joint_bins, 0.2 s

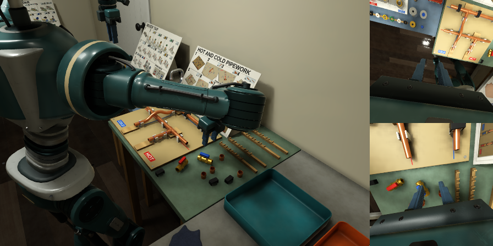R joints 82 76 -108 110 84 -60 -37, 384 -348 78, 5 13 -99, 95 -31 1, 37. L joints 131 34 -117 99 -58 84 32, 444 151 363, 0 0 -100, -40 -92 0, 30. Torso joints 469. Base. Camera -301 -658 683, 70 43 -58, 53 -85 1

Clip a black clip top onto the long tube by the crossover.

125 148 127 131 123 125 110 86 128 128 128 128 128 128 128 70 128 128 128 128
